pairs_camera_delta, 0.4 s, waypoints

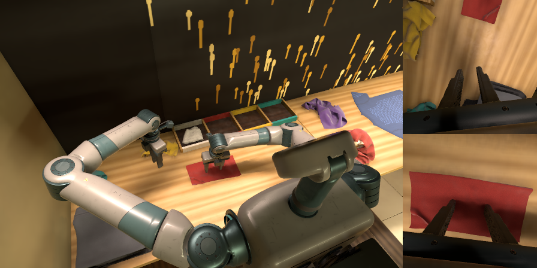R 62 179 1305, -4 54 84, 97 -19 17, 65. L -195 126 1120, 1 68 73, 66 55 -51, 30. Base. Camera 1097, -1 -68 -73

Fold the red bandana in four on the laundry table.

R: position x=+0 y=+5 z=+7 rotation rx=+0.1 ry=+0.0 rz=+0.0 | L: position x=+0 y=+0 z=+0 | base forward=+0 left=+0 turn_left=+0.0
